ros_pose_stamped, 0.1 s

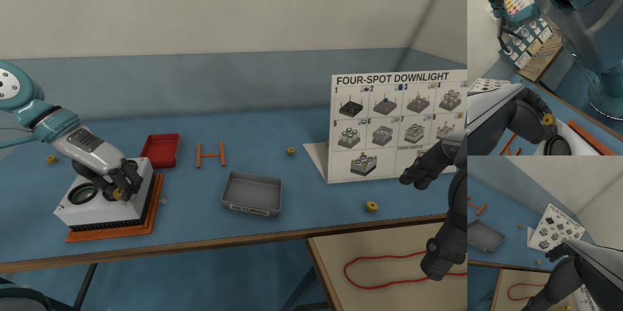R 399 -93 250, 0 0 -100, 100 0 0, 96, tips 15 -12 123, 21 106 124, 4 106 125. L 308 351 131, 0 0 -100, -28 96 0, 18, tips 16 -30 124, 21 -63 125, 4 -63 125. Base. Camera 201 39 438, 67 35 -66, 46 -89 0
right_pose: {position: {x: 0.3992, y: -0.0925, z: 0.2504}, orientation: {x: 0.707, y: 0.707, z: 0.000, w: 0.000}}
right_gripper: {position: 0.0960}
right_thumb: {thumb_x: 0.0150, thumb_y: -0.0119, thumb_z: 0.1231}
right_index: {index_x: 0.0212, index_y: 0.1056, index_z: 0.1243}
right_middle: {middle_x: 0.0040, middle_y: 0.1062, middle_z: 0.1253}
left_pose: {position: {x: 0.3078, y: 0.3511, z: 0.1312}, orientation: {x: -0.143, y: 0.990, z: 0.000, w: 0.000}}
left_gripper: {position: 0.0182}
left_thumb: {thumb_x: 0.0159, thumb_y: -0.0297, thumb_z: 0.1241}
left_index: {index_x: 0.0212, index_y: -0.0633, index_z: 0.1254}
left_middle: {middle_x: 0.0041, middle_y: -0.0626, middle_z: 0.1252}
base: {forward: 0.0000, left: 0.0000, turn_left: 0.000}

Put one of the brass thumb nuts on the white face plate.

right_pose: {position: {x: 0.3992, y: -0.0926, z: 0.2504}, orientation: {x: 0.707, y: 0.707, z: 0.000, w: 0.000}}
left_pose: {position: {x: 0.3079, y: 0.3524, z: 0.1273}, orientation: {x: -0.143, y: 0.990, z: 0.000, w: 0.000}}
left_gripper: {position: 0.0029}
left_thumb: {thumb_x: 0.0169, thumb_y: -0.0406, thumb_z: 0.1211}
left_index: {index_x: 0.0206, index_y: -0.0557, index_z: 0.1229}
left_middle: {middle_x: 0.0043, middle_y: -0.0591, middle_z: 0.1236}
base: {forward: -0.0001, left: 0.0002, turn_left: 0.000}
